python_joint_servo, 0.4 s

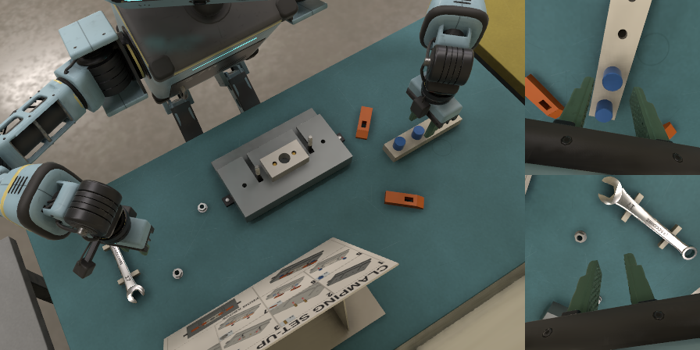R joints 138 67 -85 109 102 -106 86, 461 -367 131, 0 0 -100, -67 -74 0, 28. L joints 146 55 -108 101 -77 89 -46, 519 314 75, 0 0 -100, 100 -1 0, 44. Torso joints 330. Base. Camera 850 -239 1002, -40 17 -90, 51 86 -6
right.servo_j([2.401, 1.176, -1.478, 1.897, 1.782, -1.852, 1.495])
right.gripper.move(0.028)
left.servo_j([2.543, 0.956, -1.876, 1.764, -1.335, 1.559, -0.805])
left.gripper.move(0.044)
torso.move(0.330)
base.move(0.000, 0.000, 0.000)

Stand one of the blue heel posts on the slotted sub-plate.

left.servo_j([2.531, 0.958, -1.880, 1.772, -1.350, 1.546, -0.800])
